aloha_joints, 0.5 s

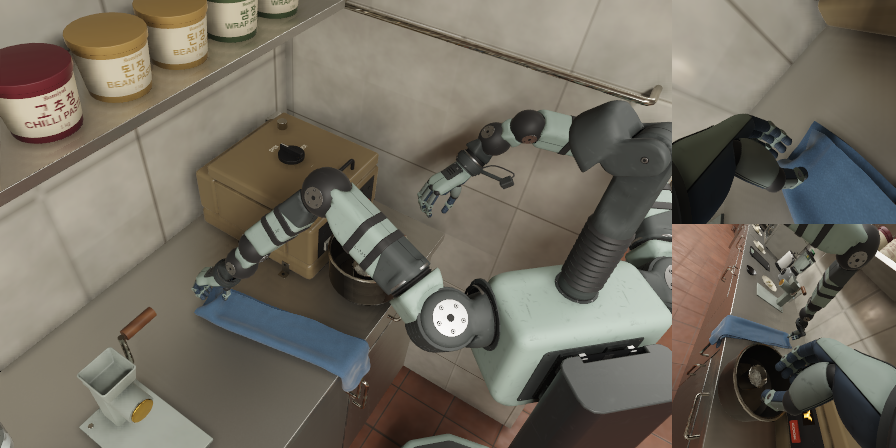R joints 111 18 91 96 50 -30 -93, 413 90 274, -2 10 -99, -17 98 10, 28, tips 13 19 105, 17 60 105, 3 59 106, -10 60 102. L joints 120 28 -39 91 -10 9 21, 431 607 49, 0 -1 -100, -57 -82 1, 33, tips 13 -17 104, 18 -62 105, 4 -62 105, -11 -62 102. Torso joints 773. Camera -389 519 1086, 69 -17 -71, -19 -98 5
[2.102, 0.496, -0.679, 1.591, -0.166, 0.156, 0.364, 0.41, 0.013, -0.017, 0.104, 0.018, -0.062, 0.105, 0.004, -0.062, 0.105, -0.011, -0.062, 0.102, 1.929, 0.321, 1.590, 1.667, 0.865, -0.528, -1.617, 0.35, 0.013, 0.019, 0.105, 0.017, 0.060, 0.105, 0.003, 0.059, 0.106, -0.010, 0.060, 0.102, 0.773]

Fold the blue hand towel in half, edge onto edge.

[2.074, 0.505, -0.661, 1.590, -0.161, 0.181, 0.368, 0.41, 0.014, -0.017, 0.104, 0.018, -0.063, 0.105, 0.004, -0.062, 0.105, -0.011, -0.062, 0.102, 1.929, 0.321, 1.590, 1.667, 0.865, -0.528, -1.618, 0.35, 0.013, 0.018, 0.104, 0.018, 0.060, 0.105, 0.003, 0.060, 0.105, -0.010, 0.060, 0.102, 0.773]
